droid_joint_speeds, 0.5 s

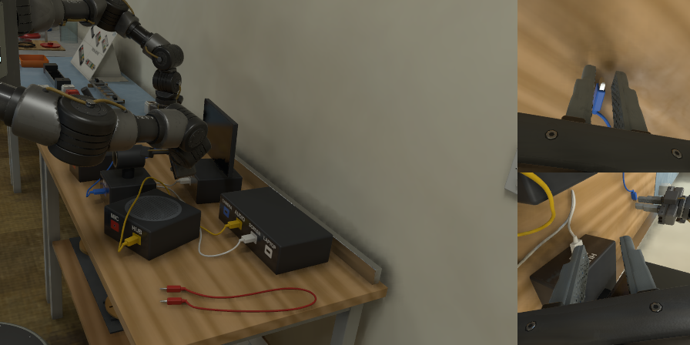R joints 73 1 -86 59 -47 32 120, 524 163 130, -31 81 -50, -37 38 85, 33. L joints 94 71 -124 90 -60 1 -15, 419 578 27, 0 0 -100, 83 -55 0, 18. Torso joints 730. Base. Camera 740 -1081 635, 1 93 -38, 99 4 12

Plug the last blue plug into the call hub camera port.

[0.00, 0.00, 0.00, 0.00, 0.00, 0.00, 0.00, 0.70, -0.04, -0.02, 0.00, -0.03, 0.04, 0.01, -0.01, 0.84, 0.000, 0.000, 0.000, 0.000]
